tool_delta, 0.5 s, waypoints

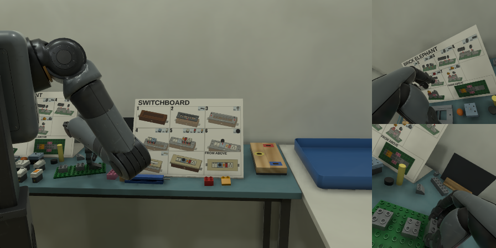R -387 479 1239, -20 98 -1, -1 1 100, 24, tips 16 26 123, 25 67 125, 6 66 125, -14 43 56. L -655 242 1280, 0 100 0, 38 0 -92, 96, tips 17 13 122, 29 -106 123, 6 -107 125, -18 -107 121. Base. Camera 1286, -1 27 96, 100 3 0

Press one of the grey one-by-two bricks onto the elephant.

R499498503500500500485t505538484i498478493m500480490r500500500 L500500500 B500500500
